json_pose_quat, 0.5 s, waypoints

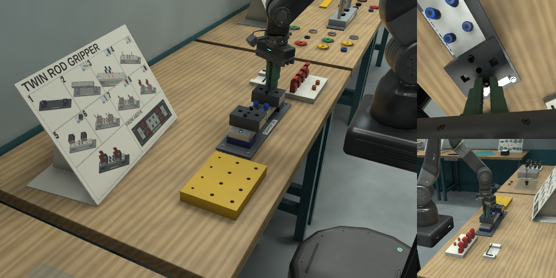R 412 75 96, 0 0 -100, 91 -42 0, 9. Base. Camera 53 1173 616, 39 -75 -53, -88 -47 1
{"arm": {"position": [0.412, 0.075, 0.096], "rotation": [0.000, 0.844, 0.537, 0.003], "gripper": 0.009}, "base": [0.000, 0.000, 0.000]}

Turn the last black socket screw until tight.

{"arm": {"position": [0.411, 0.074, 0.097], "rotation": [-0.003, 1.000, -0.026, 0.000], "gripper": 0.000}}
